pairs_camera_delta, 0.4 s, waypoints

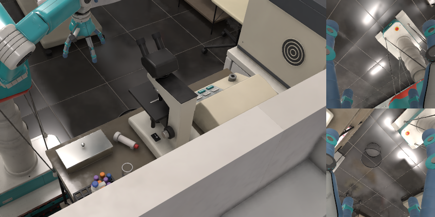R -274 -212 1371, -6 67 74, -57 -63 53, 126, tips 0 -73 123, 72 0 123, 0 72 123, -72 0 123. L -342 -427 1617, -6 67 74, 57 63 -53, 126, tips 0 73 123, 73 0 123, 0 -73 123, -73 0 123. Camera 2056, 6 -67 -74

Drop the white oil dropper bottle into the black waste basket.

R: position x=+11 y=+15 z=-6 grip=-16 thumb thumb_x=+0 thumb_y=+12 thumb_z=+0 index index_x=-12 index_y=+0 index_z=+0 middle middle_x=+0 middle_y=-12 middle_z=+0 ring ring_x=+12 ring_y=+0 ring_z=+0
